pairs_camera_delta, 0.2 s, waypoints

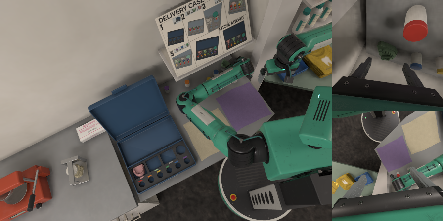R 461 -141 1016, 14 37 92, -98 19 7, 110. L 383 -286 1470, -21 -25 94, -79 62 -1, 80. Base. Camera 1365, -14 -37 -92

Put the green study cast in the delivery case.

R: position x=+0 y=+0 z=+0 rotation rx=+0.0 ry=-0.1 rz=+0.0 | L: position x=+1 y=-7 z=+10 rotation rx=+0.2 ry=+0.1 rz=+0.1 | base forward=+0 left=+0 turn_left=+0.0
